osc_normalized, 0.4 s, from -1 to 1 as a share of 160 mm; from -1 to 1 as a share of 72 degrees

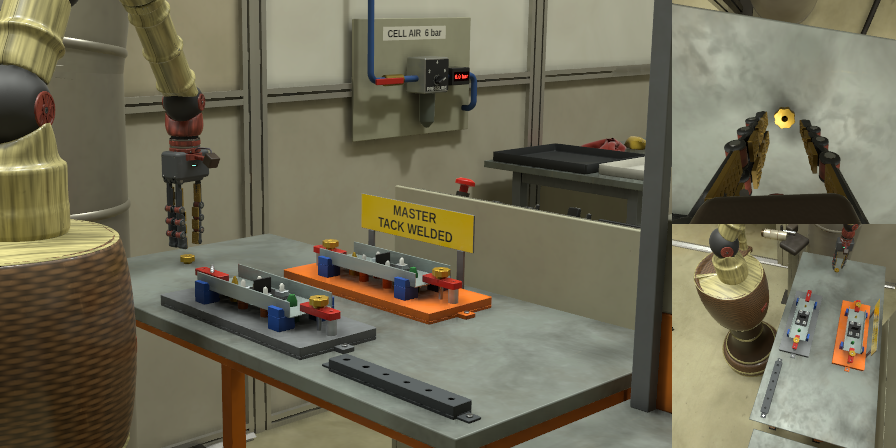R 467 472 54, 0 -1 -100, 91 41 -1, 40. Base. Camera -263 -1592 530, 45 87 -20, 89 -46 0

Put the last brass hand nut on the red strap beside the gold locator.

[0.001, 0.018, -0.055, 0.000, 0.000, 0.000, 0.40, 0.000, 0.000, 0.000]
